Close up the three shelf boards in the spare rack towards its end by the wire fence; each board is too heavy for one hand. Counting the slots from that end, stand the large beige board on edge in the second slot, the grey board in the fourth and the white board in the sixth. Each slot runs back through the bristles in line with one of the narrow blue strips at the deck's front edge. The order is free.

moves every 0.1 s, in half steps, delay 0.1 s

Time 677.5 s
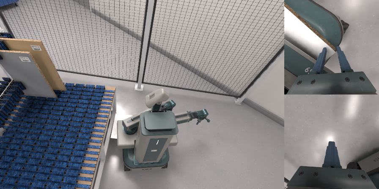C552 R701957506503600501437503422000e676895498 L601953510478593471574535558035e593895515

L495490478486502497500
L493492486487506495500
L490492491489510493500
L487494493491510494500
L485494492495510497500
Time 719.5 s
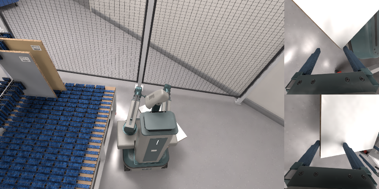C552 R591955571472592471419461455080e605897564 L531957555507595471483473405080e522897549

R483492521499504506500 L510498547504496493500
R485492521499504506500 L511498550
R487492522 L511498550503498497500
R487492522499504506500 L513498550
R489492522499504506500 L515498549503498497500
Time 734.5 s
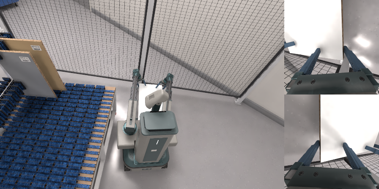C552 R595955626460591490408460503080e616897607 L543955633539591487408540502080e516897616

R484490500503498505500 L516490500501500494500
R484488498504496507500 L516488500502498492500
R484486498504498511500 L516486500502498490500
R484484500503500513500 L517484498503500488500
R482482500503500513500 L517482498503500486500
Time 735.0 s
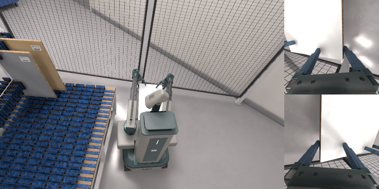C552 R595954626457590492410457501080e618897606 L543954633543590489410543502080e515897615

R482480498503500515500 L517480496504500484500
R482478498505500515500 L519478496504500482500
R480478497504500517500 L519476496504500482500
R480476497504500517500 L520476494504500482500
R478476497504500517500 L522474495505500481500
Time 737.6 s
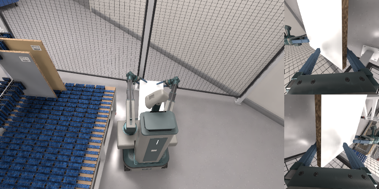C552 R590936624422561511438423487080e632897593 L548935629580560507440579514080e499897599

R481462495509500516500 L519464488510500484500
R481462494509500516500 L520462486508500483500
R483462494510500517500 L516464485510500484500
R483462492510500517492 L518462486510500484492
R485462492509500516500 L518462486510500484500
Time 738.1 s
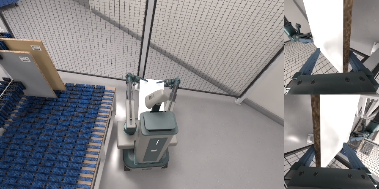C552 R587928623414549515449416481080e633897590 L551928626587547512451585521080e498897593

R485462492509498514500 L513464487508500485500
R487468495507498512500 L511468486507502487500
R489474495506498510500 L510476490506502491500
R493484496 L508486492
hold
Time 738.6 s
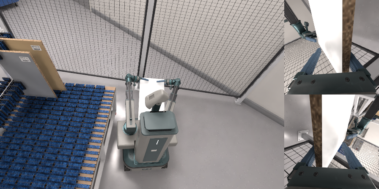C552 R585922622409538517459412475073e634897588 L553921624592537514461588526074e497897591

hold
L503498497
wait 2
R497492497502500500500 L503492495500500498500
R497488497501500502494 L504488493503502497494
R495482495503498507500 L504482491503502495500
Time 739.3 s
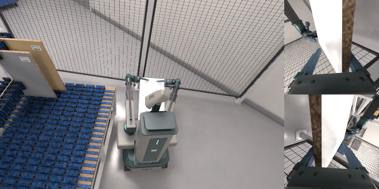C552 R585920622408536517461412475073e634897587 L553920624593535514463589527073e497897590

R496476493504496509489 L505478489504502493489
R494470488506496512500 L505472487507502489500
R494468488507496512493 L504468484507504487494
R495466487509496512500 L504466484509504488500
R497464487511496513493 L504464484511504486493
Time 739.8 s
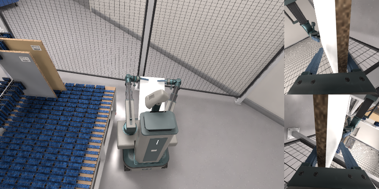C552 R584914620404525515471410468059e636897587 L554913621596525512472590533058e496897588

R497464487513496513500 L502462484513504487500
R497464487516494512493 L502462484515506487494
R497464485518494512500 L502462484516506485500
R495464485518494512493 L503462486518506486494
R497464485518494512500 L501464486517506488500
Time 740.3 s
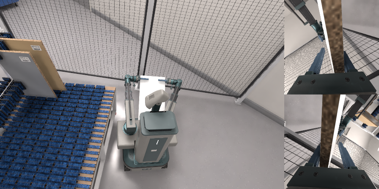C552 R584905617401511513484412455043e637897585 L555905617599511510486588545041e495897586

R498466483518492512494 L499464485517508488495
R500468484516492510500 L498464483515508487500
R500470484514492509500 L500466484513508487500
R499476485510494509500 L499472485509506490500
R499482487507496506500 L498478489506506493500
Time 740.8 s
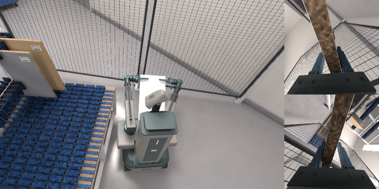C552 R584897613400498507498417444039e637897585 L555897613600499504499583556036e494897586

L497486493503504495500
R499496496502498499500 L499492498
hold
R499496496502500500461 L500496498500500500464
hold
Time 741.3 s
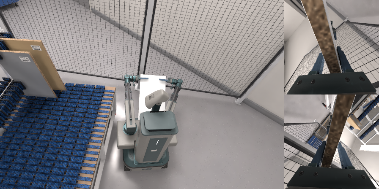C552 R584896613400497506499418443039e638897585 L554896613600497502502582558036e494897587

hold
R497496495500498500500
hold
hold
hold
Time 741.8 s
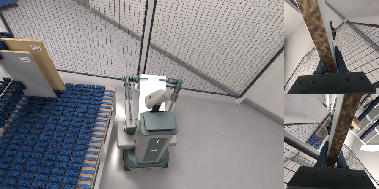C552 R584896613400498506499418443021e638897585 L554896613600497502501582557021e494897587

hold
R497490495 L498492500
R497480495e498486500 L498480500e500486502
R497464495e498470500 L498464500e500470502
R497448495e498458500 L500448500e499458504
R499440498e500454502 L500442502e501454504
R498434500e500454502 L500436502e501454506
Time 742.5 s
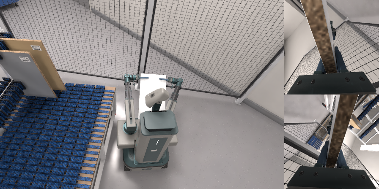C552 R584890612400497506499418443020e638890585 L554889612600497502501582557020e494890586

R498436500e500454502 L501436504e501454506
R499436498e500454502 L501438502e501454506
R499438498e500454502 L500440502e501454506
R499440498e499454504 L500440502e501454506
R499438498e499454504 L500442502e501454506
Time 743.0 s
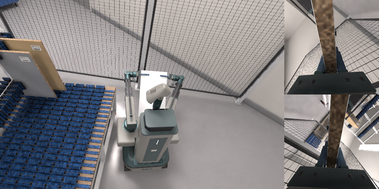C552 R584877612400496506499419441019e638877585 L554876612600496503502581559019e494877586

R499438498e500454502 L500442502e501454506
R499442498e499454504 L500446502e501454504
R499452498e499454504 L500456502e501454504
R499468498e500468502 L500472502e501468504
L501490502
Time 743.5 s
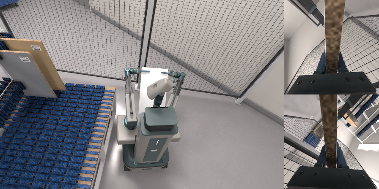C552 R584864612400496506500419441022e638865585 L554864612600495502503581559021e494865587

hold
hold
hold
R499492498500500500500
hold
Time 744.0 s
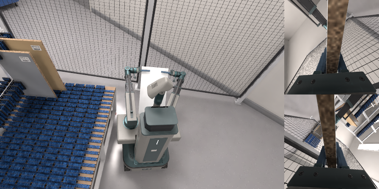C552 R584864613400496506500419441022e638866585 L554863613600495501503581559022e494866587

hold
hold
R499494498498500500515 L500502500497498503514
R499496498498500500506 L500502500497498503506
hold
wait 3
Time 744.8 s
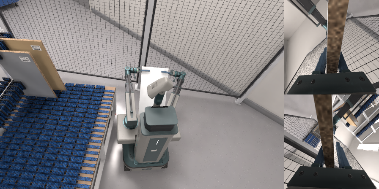C552 R584863613400495506500419441029e638866586 L554864613600496502502581558028e494866587

hold
R498500491500500498500 L498498491502500500500
R497500485502500499500 L498498483506500501500
R497498479504500499500 L500500475508500502500
R497496477506502499500 L500500471508500502500
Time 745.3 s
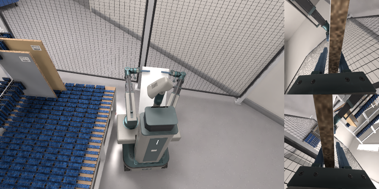C552 R584863611400496506500420439029e638866584 L554864610600497502501580560028e494866584

R498494473508502500500 L498500465510502502500
R499490469510504502500 L498502456512504503500
R500488465514506503500 L497504450514504503500
R501484461518506504500 L498504446516504504500
R501484459519506505500 L497506442519504505500
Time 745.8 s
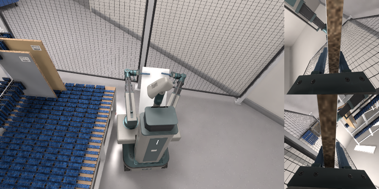C552 R584861604401492509500428431029e637866575 L554866600600500498501572569028e494866576

R501482459519506505500 L497508442521502505500
R499480459521506505500 L497510440521502505500
R499480459521504505500 L499510442519504505500
R501480459519504505500 L499510444519504506500
R501480461519504506500 L498512448519504506500
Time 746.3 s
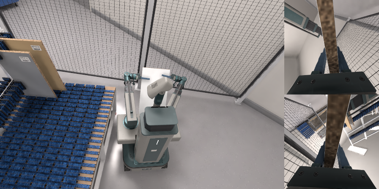C552 R584857594402486511499441419029e636866564 L553869585600505495501558581028e494866564

R501478461519504506500 L498512448517504506500
R501478461517504506500 L497512452515504506500
R501480461513502505500 L498510454513502505500
R502482466509502504500 L499508461509502504500
R500486471507502504500 L499508469507502504500
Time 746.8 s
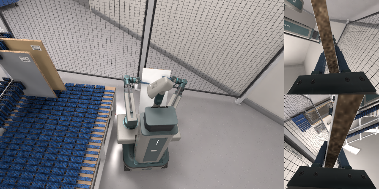C552 R584853586403479513499452412029e634866555 L553873573599511493501548588028e494866553

R501488478505500503500 L497506477505502503500
R499490485503500503500 L497502485
R500494492
hold
L500498500
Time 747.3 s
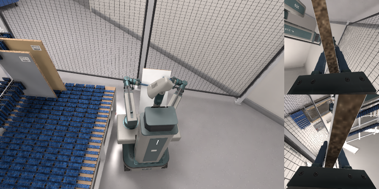C552 R584852584404477514498454411029e634866553 L553874570599512493501546589028e494866550

R499496496502498500500
R499492496 L500494498
R499482496e500486500 L500484498e500486502
R499468496e500470500 L500470500e500470502
R501454496e500460500 L500456500e500460502
R500442498e500456502 L499446498e500456502
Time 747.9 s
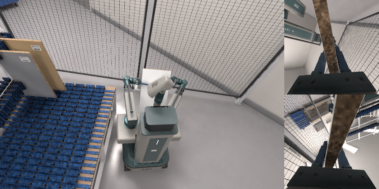C552 R585847583404477513499454411029e634861553 L553869570599512493501546589028e494861550

R500436498e498454501 L499438498e498454501
R499440498e498454500 L499440498e500454502
R499444498e498454500 L500448498e500454502
R499444498e500454502 L500448498e500454500
R500444498e500454502 L499444498e500454500
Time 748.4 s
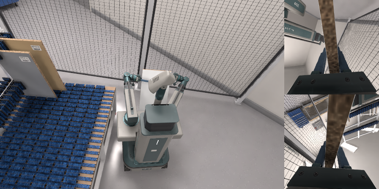C552 R585833583404476513500454411028e634848553 L553855570599511493501546589029e494848550

R500444500e500454502 L499444496e500454500
R500446500e500454502 L501446496e500454500
R499446498e500454500 L501444496501502502500e500454502
R499448498e500454500 L499444498e500454502
R499450498e500454500 L499448498e500454502
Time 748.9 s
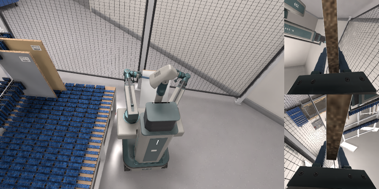C552 R585821583404475513500455411028e634836553 L553843570599511493502546589029e494836550

R500458498e502454500 L499456498e500454500
R500472498e502466500 L501468496e500466498
R500486498
hold
L499498498
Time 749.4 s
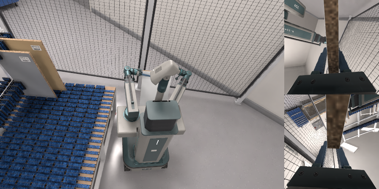C552 R585815583404477513499454411028e634829553 L553837570599512493501545589029e494829550

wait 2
R499496498500500500532 L498502491500502502496
L496506489501502504500
L493514484502504509500
L492522480504506511506
L491528477505506513500
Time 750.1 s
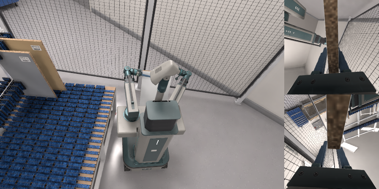C552 R585815583404477513499454411043e634829553 L552839569598516492501544590025e494829549

L488536473504510517500
L486540470506510520500
L486542470506510520500
L484542470505510522500
L486542472505508522500
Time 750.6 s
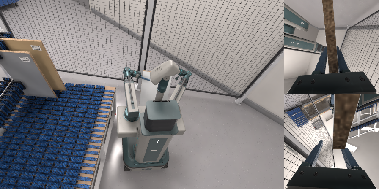C552 R584815583404477513499454411060e634829553 L549849563594531486501539592026e494829547

L486540472506508520500
L487536475506506520500
L488530479507504516500
L490524481505504513500
L493516486504502509500
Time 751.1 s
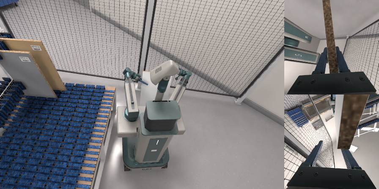C552 R584815583404477513499454411060e634829553 L546858558587546482501535594026e495829544

L496510491503500507500
hold
L499500496
hold
hold
L500498498
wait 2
R499498496
hold
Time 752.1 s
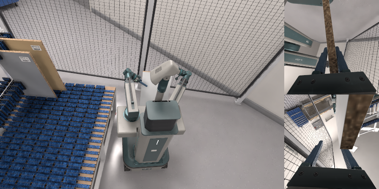C552 R584815583404477513499454411060e634829553 L545861556585550481500534594026e495829543

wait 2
R500494498 L500496498
R500484498e500486500 L500486498e501486496
R499468498e500470500 L499470498e501470496
R499452498e500458500 L499454498e499458498
R499442498e498454501 L500444500e499454498
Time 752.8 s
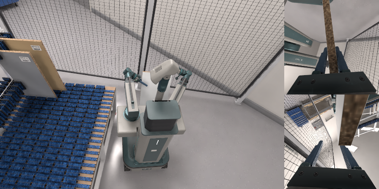C552 R584811583404477513499454411060e634824552 L545857556585550482500534594025e495824543

R500440498e500454502 L500440498e496454499
R500442498e500454500 L499442498e498454500
R500444498e500454500 L499444498e498454500
R499446498e500454500 L500444498e498454500
R499448498e500454500 L500446498e500454500
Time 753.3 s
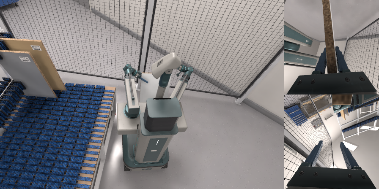C552 R585798583404475513500454411060e634811553 L545843556585549482500534594025e495811543

R499446498e500454500 L499446498e498454500
R500446498e500454500 L499446498501500504514e498454500
R500450498e500454500 L498450500e500454500
R500458498e502454500 L499458498e502454499
R499472498e500468500 L500472498e502468499
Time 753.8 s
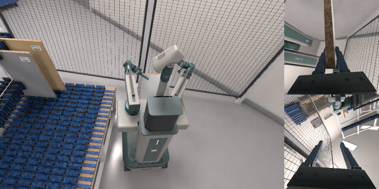C552 R585786583404476513500454411060e634799553 L545831557585549482500534594029e495799543

L500486498502500500488
hold
hold
L499498496
hold
